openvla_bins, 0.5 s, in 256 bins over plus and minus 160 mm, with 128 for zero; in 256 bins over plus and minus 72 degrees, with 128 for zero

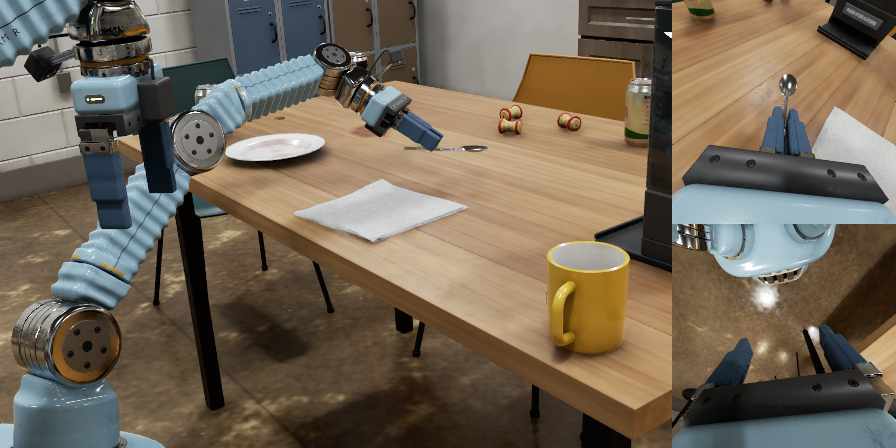R -192 -26 783, 8 93 35, 21 -36 91, 94. L 168 -146 1393, 81 57 -12, -37 35 -86, 9. Camera 439, -8 -93 -35

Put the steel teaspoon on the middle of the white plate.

128 128 128 128 128 128 255 105 122 144 127 123 126 0
